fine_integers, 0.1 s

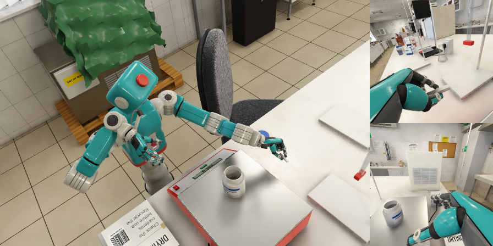R 331 -36 335, 45 66 -60, 87 -49 11, 63, tips 10 -8 81, 14 69 82, 3 70 83, -8 70 80, -19 69 68. L 521 301 180, 67 3 -74, -5 -99 -9, 1, tips 10 -22 82, 12 -37 83, 4 -29 43, -7 -27 38, -14 -27 34. Camera 869 -205 1001, -62 31 -72, 58 80 -16
33134,-3595,33455,-21425,-13337,-11563,6340,983,-762,8133,1394,6942,8211,259,6973,8270,-829,7006,8028,-1858,6864,6762,52148,30084,17951,-28692,1173,-11031,149,1018,-2162,8169,1150,-3681,8310,387,-2920,4278,-686,-2697,3762,-1422,-2682,3432

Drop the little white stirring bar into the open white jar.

33138,-3628,33454,-21415,-13340,-11576,6340,982,-761,8133,1394,6941,8211,259,6972,8271,-830,7005,8029,-1858,6863,6762,52001,26136,21201,-29004,2607,-11491,0,1268,-3635,7657,1276,-2265,7628,386,-2920,4149,-673,-2774,3705,-1376,-2666,3458
